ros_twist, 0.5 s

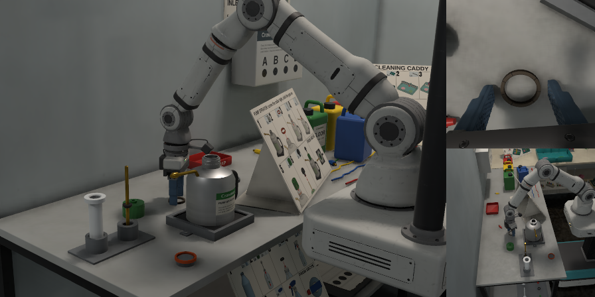R 623 81 776, 0 0 -100, -50 86 0, 61. Base. Camera -383 1139 1309, 60 -75 -26, -78 -63 2

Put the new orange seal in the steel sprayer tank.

twist: {linear: {x: -0.056, y: 0.051, z: 0.176}, angular: {x: 0.01, y: 0.01, z: -0.13}}
gripper: {position: 0.061}
cmd_vel: {linear: {x: 0.000, y: 0.000}, angular: {z: 0.000}}
